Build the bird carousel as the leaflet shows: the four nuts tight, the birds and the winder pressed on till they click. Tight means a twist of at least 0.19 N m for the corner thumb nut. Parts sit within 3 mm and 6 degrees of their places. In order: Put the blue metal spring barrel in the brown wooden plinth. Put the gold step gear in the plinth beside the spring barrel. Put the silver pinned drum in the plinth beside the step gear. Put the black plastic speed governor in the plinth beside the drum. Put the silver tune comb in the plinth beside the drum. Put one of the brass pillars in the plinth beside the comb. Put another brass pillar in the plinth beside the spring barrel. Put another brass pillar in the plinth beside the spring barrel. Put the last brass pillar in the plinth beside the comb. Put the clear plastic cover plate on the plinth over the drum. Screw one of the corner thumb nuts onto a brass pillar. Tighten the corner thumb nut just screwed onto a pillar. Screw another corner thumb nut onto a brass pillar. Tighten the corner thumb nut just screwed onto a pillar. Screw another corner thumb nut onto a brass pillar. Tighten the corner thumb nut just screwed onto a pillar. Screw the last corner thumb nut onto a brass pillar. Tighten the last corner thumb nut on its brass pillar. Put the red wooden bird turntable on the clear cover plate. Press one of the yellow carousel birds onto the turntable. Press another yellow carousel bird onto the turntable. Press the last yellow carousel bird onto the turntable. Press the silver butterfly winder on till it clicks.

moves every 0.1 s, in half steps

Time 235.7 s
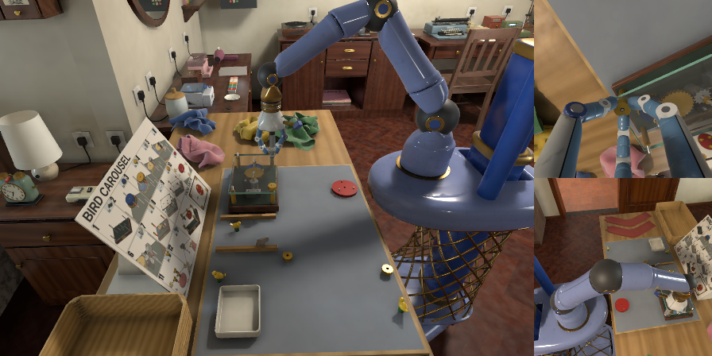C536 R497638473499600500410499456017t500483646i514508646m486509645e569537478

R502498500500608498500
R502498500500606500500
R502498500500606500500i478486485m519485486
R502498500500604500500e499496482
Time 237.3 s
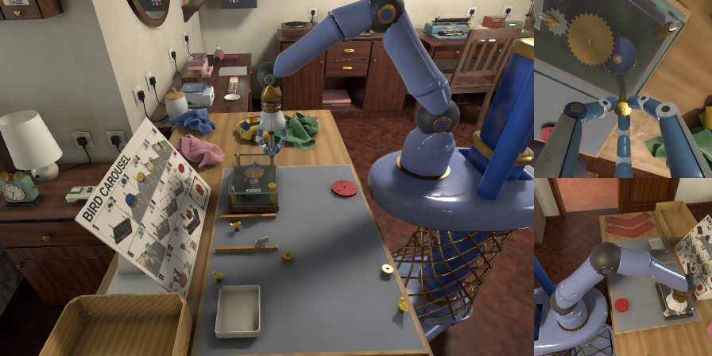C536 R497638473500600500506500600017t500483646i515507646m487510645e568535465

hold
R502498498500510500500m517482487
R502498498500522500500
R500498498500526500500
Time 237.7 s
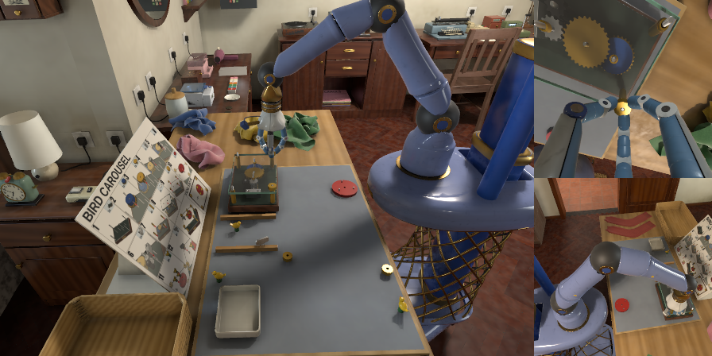C536 R497638473499600500515500599017t500483646i515507646m487510645e568534464

R500498498500526498500
R500498498500526498500
R500498498500526500500i476488485m516481487
R500498498500526500500
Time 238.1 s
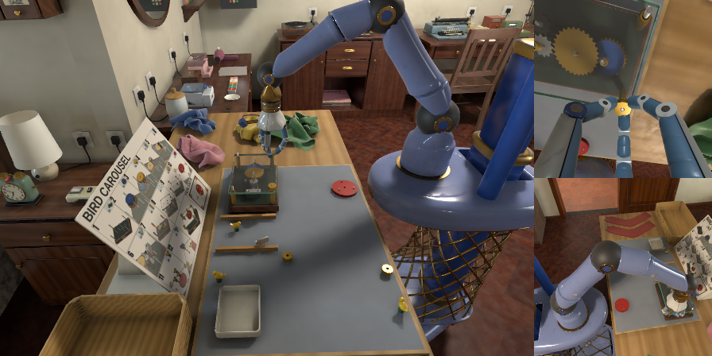C536 R497638473500600500534500594017t500483646i515507646m487510645e567535463

R500498498500526500500
R500498498500526500500
R499498496500524500500i476489485m515480487
R500498498500516500500
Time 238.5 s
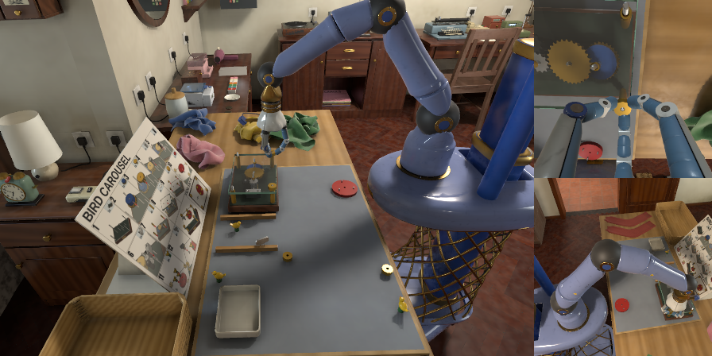C536 R497638473500600500551500586017t500483646i515507646m487510645e567535462

R500498498
hold
Ri476490485m514479487
hold
R500498498500510500500
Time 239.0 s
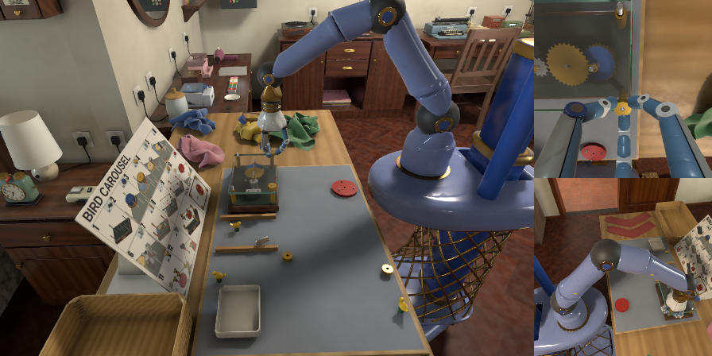C536 R497638473500600500554500584017t500483646i515507646m487510645e567535461

R500498498500522500500
R500498498500526500500t501519490i476491485m514478487
R500500498500526500500
R500500498500526500500
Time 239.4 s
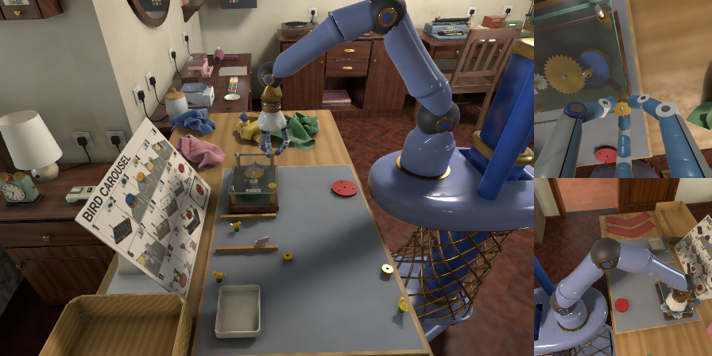C536 R497638473500600500569500572017t500483646i515507646m487510645e567535460

R500498498500526500500e500500502
R500498498500526500500t501519490m513477487
R500498500500526500500
R500500498500526500500
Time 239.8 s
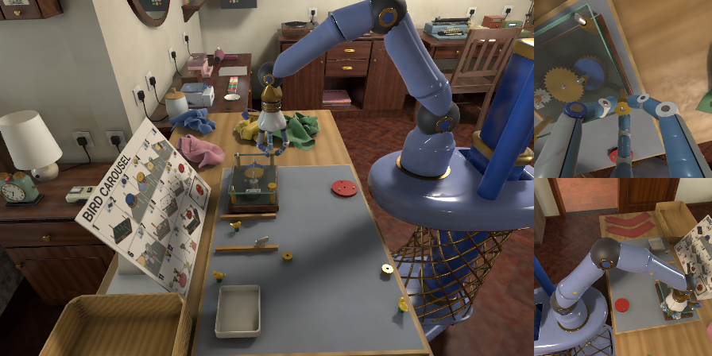C536 R498638473500600500582501558018t500483646i516506646m487510645e567535460

R500500498500526500500t501519489i475493485m512476486
R500498498500516500500
R500500500500506498500t501518490i472493484m514482488
Rt501518490i470489481m515498494
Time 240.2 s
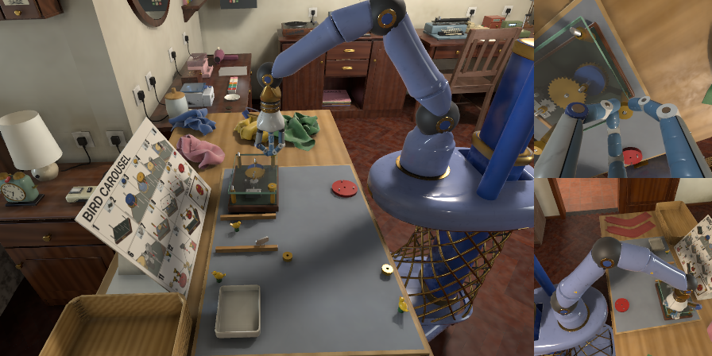C536 R497638473500600500587500550012t500488643i511510645m489489637e567535459

Rt500514492i476486484m517507495
Rt500511495i484489490m513503496
R506500499t500503499i494496497m505501499
R506498499t500499500i500500499m499499500
R506490499i501500500m499500500
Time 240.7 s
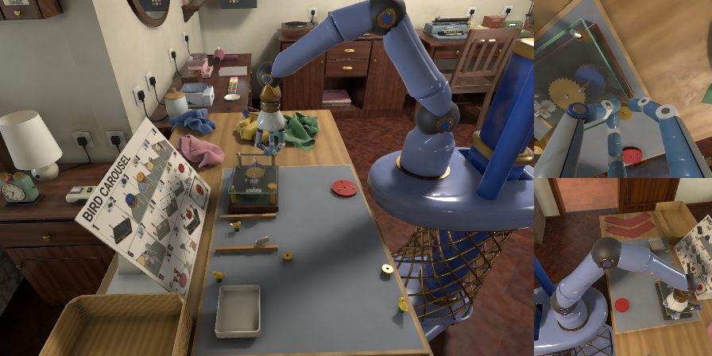C536 R497637473500600500587500549013t500487644i512511646m489489638e567535459

R504480497t500502499i499499499m501499499
R502474500t500502499i499499499m501500499
R500476502t500498500i502501500m498503501
R500480502t500490502i510504501m490511505
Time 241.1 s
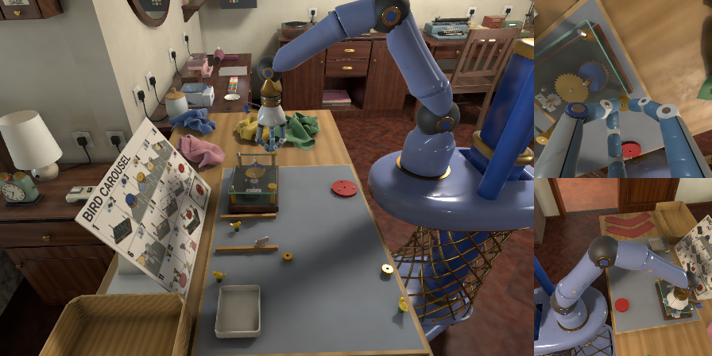C536 R497633473500600500587500550014t500487644i512510645m487490638e569534459

R500484500t500487502i511504501m489518507
Rt500489502i509503501m491518506
R500498500m495514504
Ri503500500m497508502
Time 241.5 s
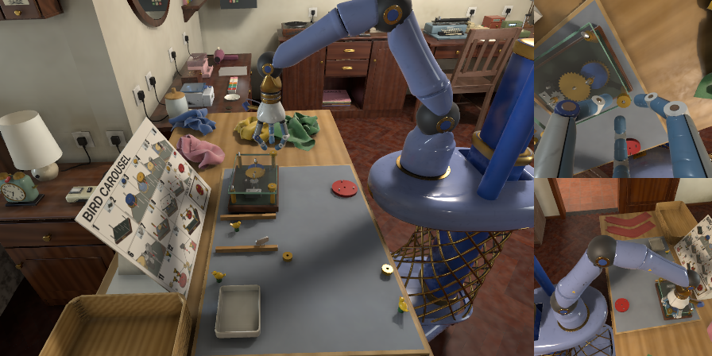C536 R497630473500600500587500550035t500474646i522514646m478509645e569533459

Rt500499500
Rt500499500i501500500
Rm499502500
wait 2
Rt500501500i498499500m502499500
Rt500507498i491494497m510494497
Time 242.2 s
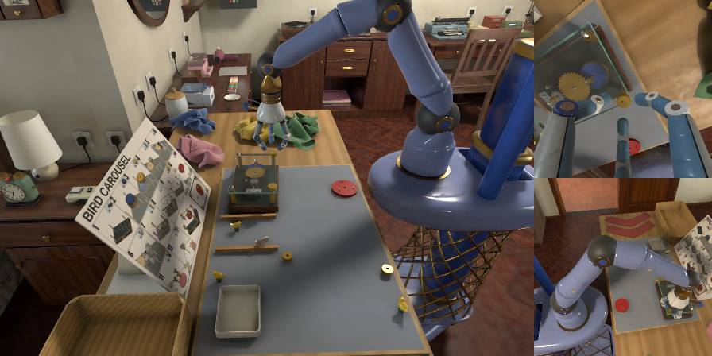C536 R497631473500600500587500550039t500472646i524514646m476514646e569533459

Rt500501500i499500500m501500500
Rt500507498i492495497m508496497
R501496494500490500500t500498502i503502502m497502502
R501492482500472500500t500499501
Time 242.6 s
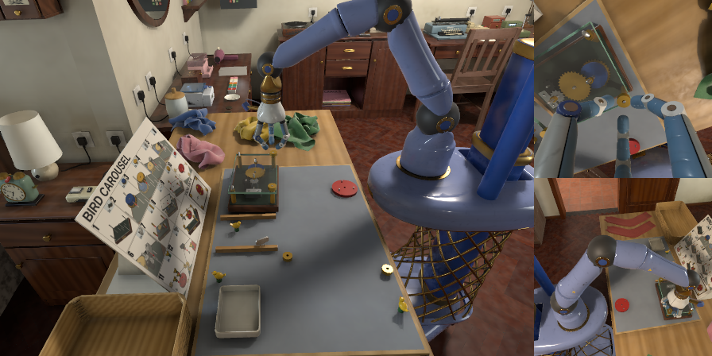C536 R497630472500600500585500552026t500478645i518510645m482511645e570533459

R504490465500454500500t500496501i505503502m495502502
R506490446500440500500t500498500
R504490426500434500500m498501500
R505492404500430500500t500499500
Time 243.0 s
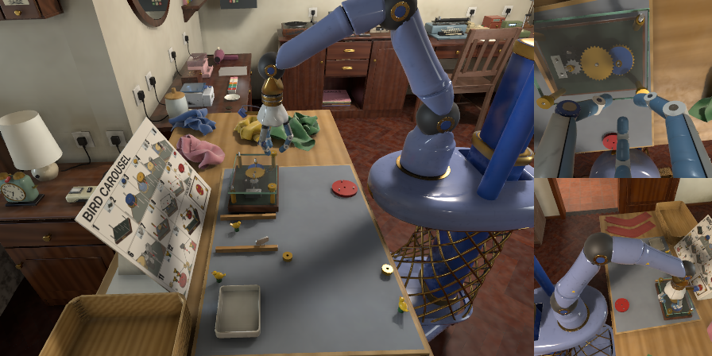C536 R498628461500600500557500582036t500474646i523513647m477513647e572531457

R507496392500430500500
R510498383500432500500i501500500
R509500379498434500500t500499500i501501500
R509504381498438500500
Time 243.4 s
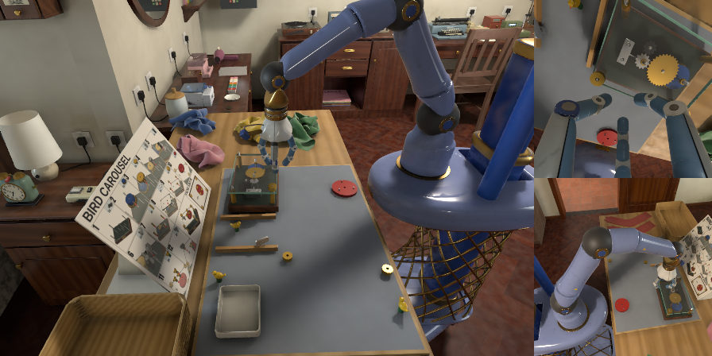C536 R500628436500600500508500600038t500473646i523513647m477513647e573531451

R509508379500438500500m499501500
R508512383500438500500
R507516381498436500500t500499500i501500500
R508520383498436500500e471526468
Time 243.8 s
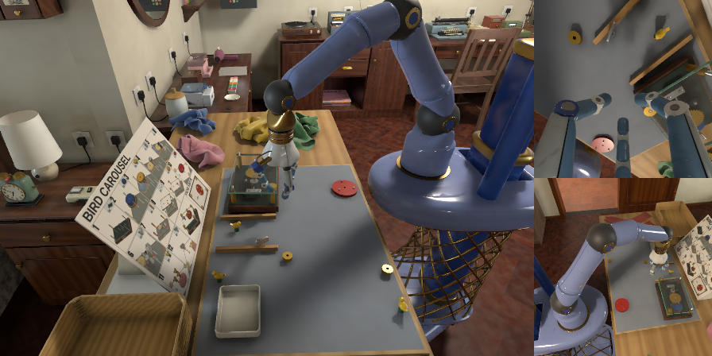C536 R502630410500600500461500592039t500472646i524514647m476514647e569535442

R508524387498434500500
R505528394498432500500
R505530406498430500500
R508534424498432500500
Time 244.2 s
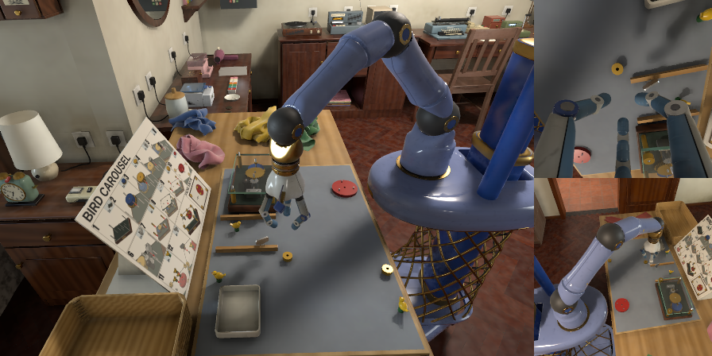C536 R503636387500600500421500561040t500472646i524514647m476514647e562543434

R508536446498448502500t500499500i501501500m499500500
R503536465498472502500
R501526484
R501512496500500500500
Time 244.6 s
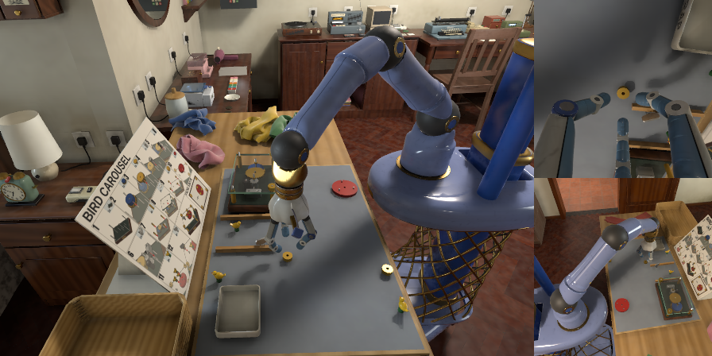C536 R504644378500600500408500539042t500471646i525515647m475514647e558548430

hold
hold
hold
hold
R498514500
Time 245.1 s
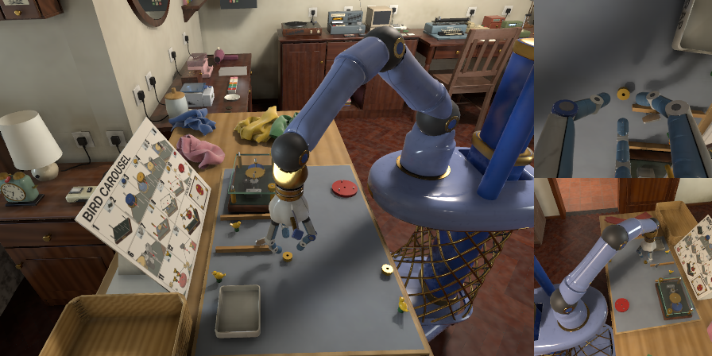C536 R504644378500600500408500539042t500471646i525515647m475514647e558548430

R496530501
R496540501
R498542500
R500536502
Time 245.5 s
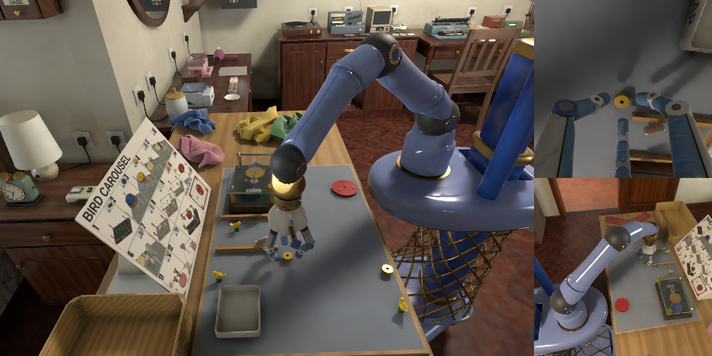C536 R503652378500600500408500539042t500471646i525515647m475514647e556552428

R500524502
R500512502
hold
hold
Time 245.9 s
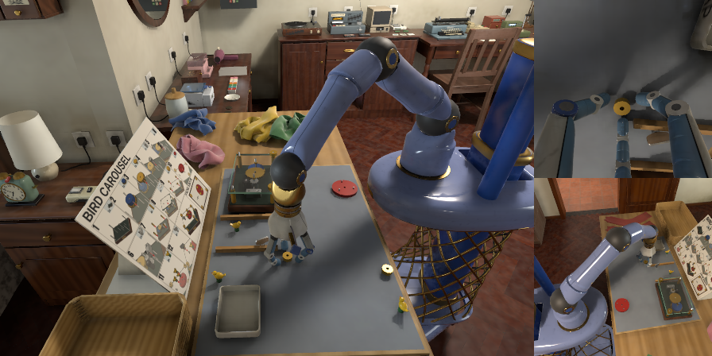C536 R503655379500600500408500539042t500471646i525515647m475514647e555553428

R500498500t500502500i497498500m503499500
Rt500505500i495497500m505498500
hold
Rt500505500i495497500m504497500
Rt500505500i495497500m504497500
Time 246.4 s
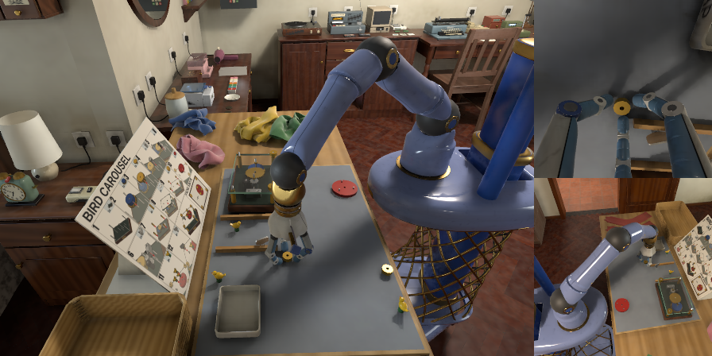C536 R503655379500600500408500539032t500476646i521512647m480512647e555553428

Rt500505500i495497500m504497500
Rt500505500i495497500m505497500
Rt500505500i495497500m505497500
Rt500501500i494497500m505497500
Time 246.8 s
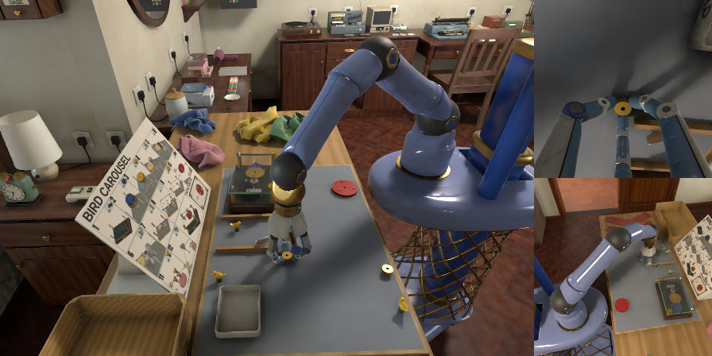C536 R503655379500600500408500539021t500481647i516509648m484509647e555553428

Rt500503498i495497497m504498497
Rt500507497i490494494m509495495
Rt500512495i486492491m514492492
Rt500511495
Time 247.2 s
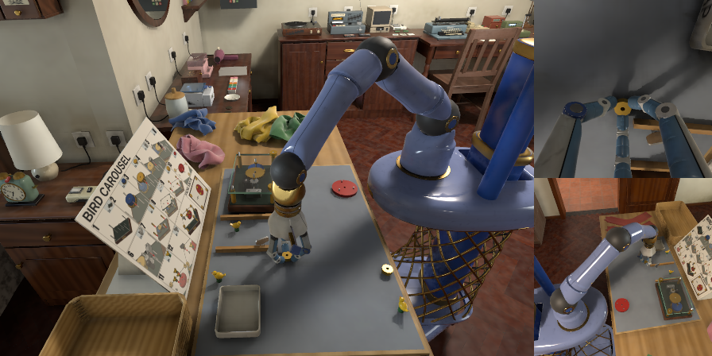C536 R503655379500600500408500539019t500482646i515508647m484508647e555553428

hold
hold
R500486500
R500472500
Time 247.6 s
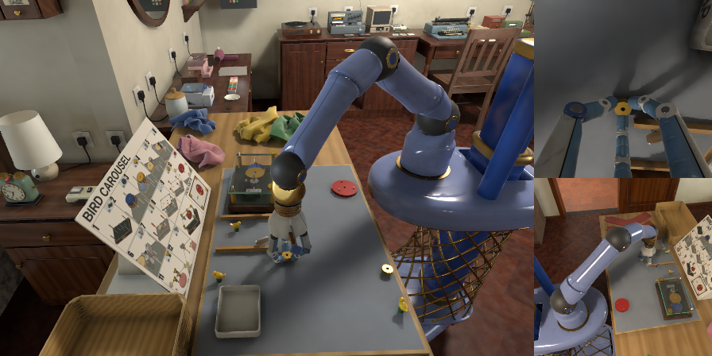C536 R503654379500600500408500539019t500482646i514509647m484508646e555552428

R500464500
R500466500
R500478500
hold
